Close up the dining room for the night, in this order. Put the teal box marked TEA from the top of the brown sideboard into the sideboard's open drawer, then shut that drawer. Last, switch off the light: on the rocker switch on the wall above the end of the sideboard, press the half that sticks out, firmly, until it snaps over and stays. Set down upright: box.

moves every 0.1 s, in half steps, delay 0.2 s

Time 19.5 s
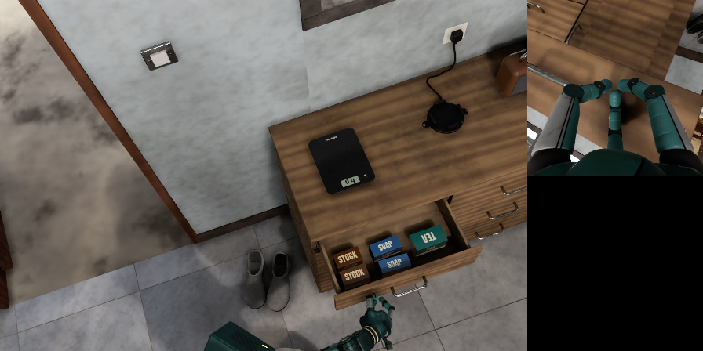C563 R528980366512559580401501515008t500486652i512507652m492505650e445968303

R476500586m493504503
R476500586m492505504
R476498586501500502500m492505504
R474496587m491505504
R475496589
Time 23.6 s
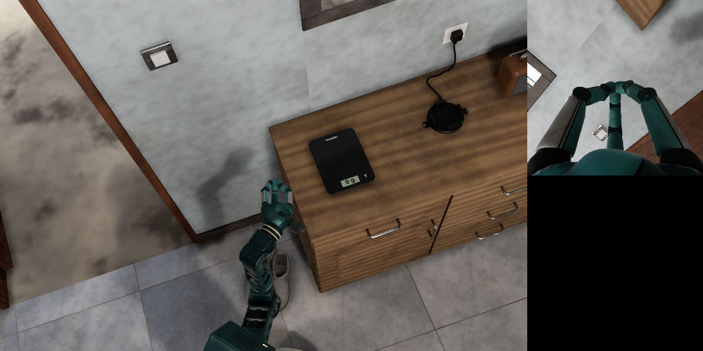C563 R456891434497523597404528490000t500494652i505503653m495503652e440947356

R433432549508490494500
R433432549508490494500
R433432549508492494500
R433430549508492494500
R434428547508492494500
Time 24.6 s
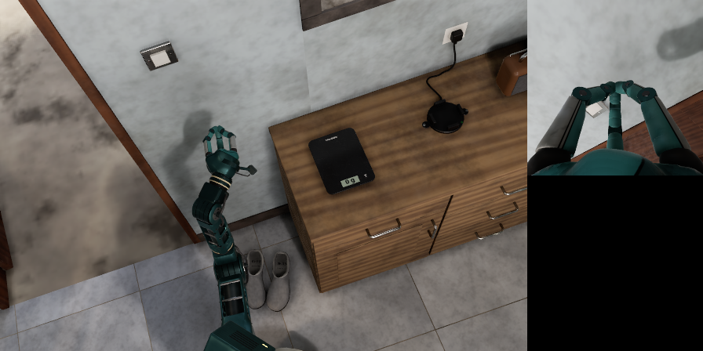C563 R417851462482510598411541480000t500494652i505503653m495503652e417913378

R430430548508490494500
R435432544508492494500
R439436539506492495500
R449446532506492495500
R459458525504492496500
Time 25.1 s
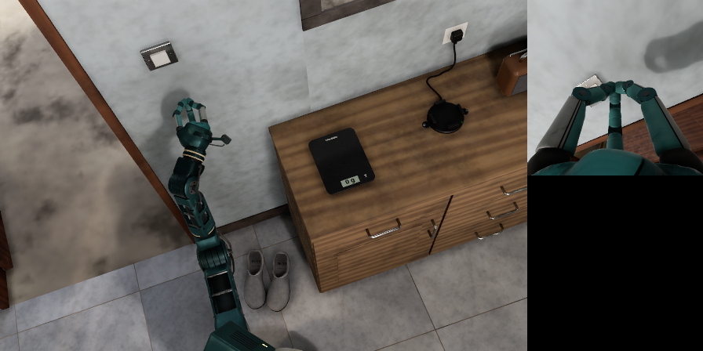C563 R399833475474505597416548475000t500494652i505503653m495503652e410894381

R477476516
hold
R500500500
hold
hold
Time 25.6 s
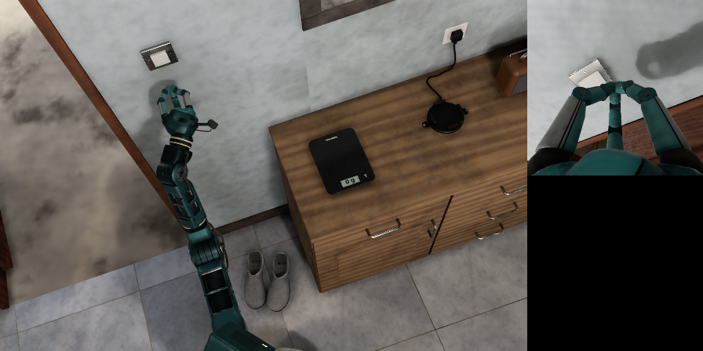C563 R394827478471504596418550473000t500494652i505503653m495503652e408886381

R500490500
R500474500e502476499
R502458499e502462499
R502448499e502450499
R500452500e501456502
R500454500e499456498
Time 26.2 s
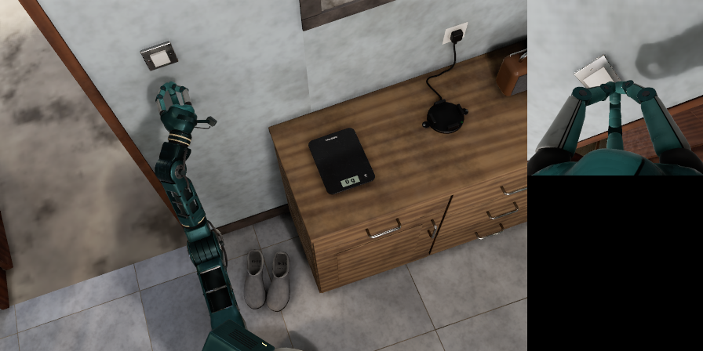C563 R394820478471504596418550473000t500494652i505503653m495503652e408878381

R498458501e498460501
R500460500e499462498
R500468500e502470499
R500484500e502486499
Re499498498
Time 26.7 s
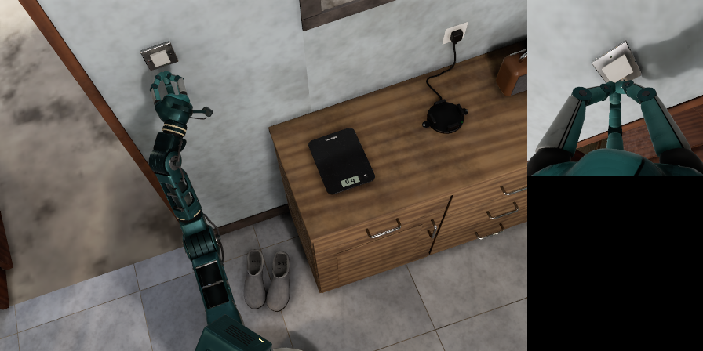C563 R394808478471504596418550473000t500494652i505503653m495503652e408867381

hold
hold
hold
R496502520
R492508542502500499500
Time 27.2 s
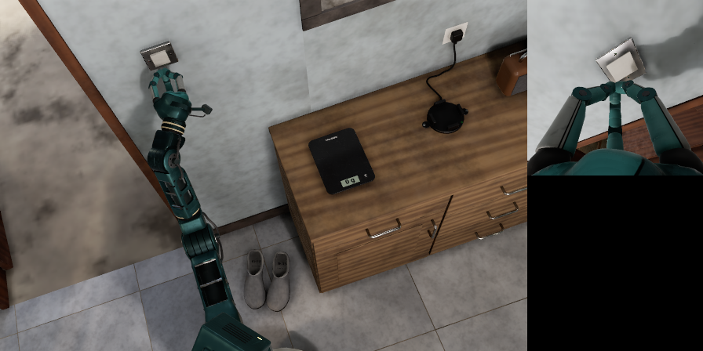C563 R394807478471504596418550473000t500494652i505503653m495503652e408867381

R488510553
R488510551
R488504539501500502500
R489500528
R491498518
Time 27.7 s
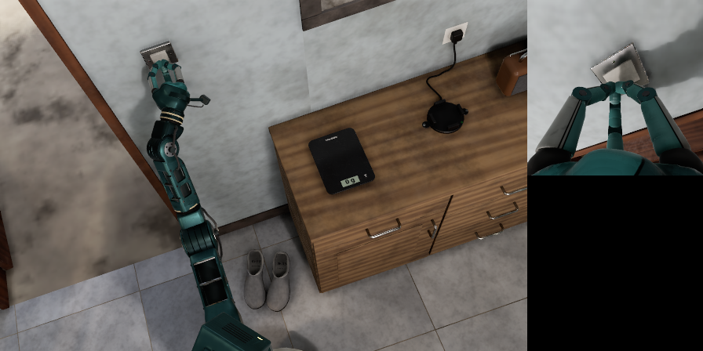C563 R391809489471504596418550473000t500494652i505503653m495503652e408857381

R493500513
hold
R496504506
R500506500
R504506487t500531477i463479463m537479463
